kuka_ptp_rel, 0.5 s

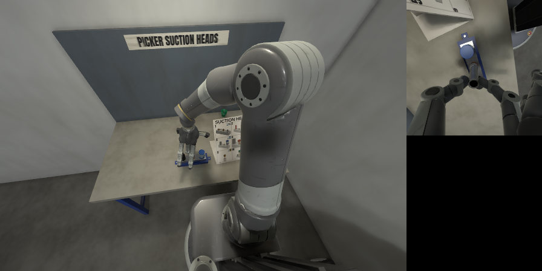R joints 1 16 27 124 -23 48 -141, 453 165 161, 1 0 -100, -94 34 0, 18, tips 0 -23 175, 30 120 161, 0 18 177, -30 120 161. Torso joints 776. Base. Head -7 52. Camera 15 148 819, 62 -8 -78, -12 -99 0

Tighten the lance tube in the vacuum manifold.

PTP_REL {A1 -6.28, A2 -0.56, A3 -6.84, A4 -0.16, A5 2.66, A6 -0.17, A7 37.06}
GRIP(1.9)
SET_thumb({thumb_x 0.0, thumb_y 5.1, thumb_z -2.6})
SET_index({index_x 0.0, index_y -11.7, index_z 7.6})
SET_middle({middle_x 0.0, middle_y -6.1, middle_z -3.4})
SET_ring({ring_x 0.0, ring_y -11.8, ring_z 7.8})
